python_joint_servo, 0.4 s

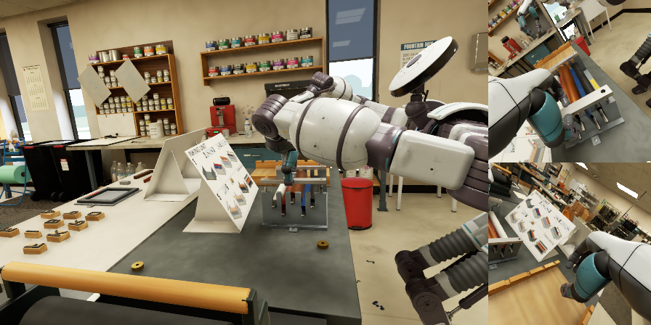R joints 144 67 -78 126 87 -64 33, 647 -168 258, 21 14 -97, 81 53 25, 36, tips 21 30 153, 30 86 154, 6 86 154. L joints 138 78 -87 105 131 -83 -59, 605 379 135, -2 -5 -100, -3 100 -5, 7, tips 24 -38 132, 27 -75 135, 9 -55 79. Torso joints 278. Base. Camera 495 1222 401, 28 -93 -22, -96 -27 -8
right.servo_j([2.517, 1.161, -1.359, 2.202, 1.516, -1.115, 0.579])
right.gripper.move(0.036)
right.move_thumb(0.021, 0.030, 0.153)
right.move_index(0.030, 0.086, 0.154)
right.move_middle(0.006, 0.086, 0.154)
left.servo_j([2.404, 1.366, -1.518, 1.830, 2.288, -1.454, -1.025])
left.gripper.move(0.007)
left.move_thumb(0.024, -0.038, 0.132)
left.move_index(0.027, -0.075, 0.135)
left.move_middle(0.009, -0.055, 0.079)
torso.move(0.278)
base.move(0.000, 0.000, 0.000)

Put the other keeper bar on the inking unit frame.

left.servo_j([2.385, 1.375, -1.519, 1.838, 2.286, -1.431, -1.037])
left.gripper.move(0.000)
left.move_thumb(0.026, -0.048, 0.129)
left.move_index(0.029, -0.064, 0.129)
left.move_middle(0.009, -0.056, 0.079)
